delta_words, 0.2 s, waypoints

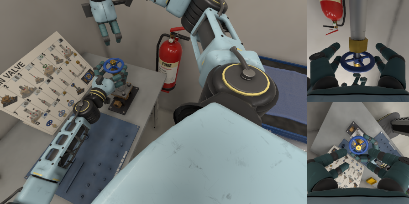R -146 311 451, 1 100 0, 38 0 -93, 40, tips 19 -28 112, 19 28 112, -19 28 112, -19 -28 113. L -165 437 436, 25 7 97, -97 1 25, 80, tips 19 48 131, 19 -48 131, -19 -50 131, -19 50 131. Base. Head -52 58. Camera 668, 0 85 53, 100 0 0

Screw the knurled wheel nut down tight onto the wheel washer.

R right 0 open 1t500500500i500501500m500500499r500500499 L right 1 ccw 4 open 1t500500500i500500500m500504501r500496500
